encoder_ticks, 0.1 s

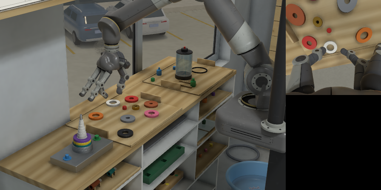R joints -23 30 -8 93 -14 67 -80, 612 171 71, 0 0 -100, 26 96 0, 46, tips 0 -36 175, 30 125 157, 0 34 178, -30 125 157. Torso joints 664. Base. Camera -487 1555 812, 52 -76 -39, -82 -57 1
1787,2386,1959,3107,1894,2815,1141,46,0,-36,175,30,125,157,0,34,178,-30,125,157,664,0,0,2048

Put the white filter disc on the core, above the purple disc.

1806,2395,1968,3102,1897,2803,1100,46,0,-35,176,30,125,157,0,34,178,-30,125,157,664,0,0,2048
